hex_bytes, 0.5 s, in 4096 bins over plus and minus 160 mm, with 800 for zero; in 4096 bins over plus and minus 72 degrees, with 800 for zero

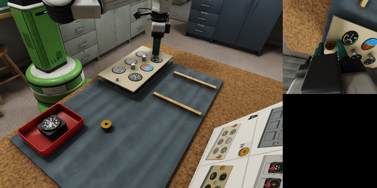R 77 359 709, 0 100 0, -10 0 -99, 44. Camera 421, 2 66 75, 100 -4 0

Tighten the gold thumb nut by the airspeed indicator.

7F87FC7FC7FB8013F6871
